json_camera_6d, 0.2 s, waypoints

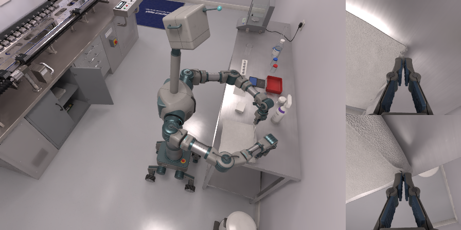R 567 279 1331, 0 59 81, 75 53 -39, 3. L 628 56 1492, 1 59 81, 97 -20 14, 3. Base. Camera 2213, 0 -58 -81
{"right": {"position": [0.567, 0.279, 1.331], "rotation": [0.659, -0.608, 0.443, 0.752, 0.534, -0.387], "gripper": 0.003}, "left": {"position": [0.628, 0.056, 1.492], "rotation": [-0.244, -0.784, 0.570, 0.970, -0.204, 0.135], "gripper": 0.003}, "base": [0.000, 0.000, 0.000]}

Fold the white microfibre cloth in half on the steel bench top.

{"right": {"position": [0.521, 0.243, 1.300], "rotation": [0.415, -0.732, 0.541, 0.910, 0.340, -0.239], "gripper": 0.001}, "left": {"position": [0.582, 0.019, 1.463], "rotation": [0.045, -0.813, 0.580, 0.999, 0.038, -0.024], "gripper": 0.002}, "base": [0.000, 0.001, 0.000]}
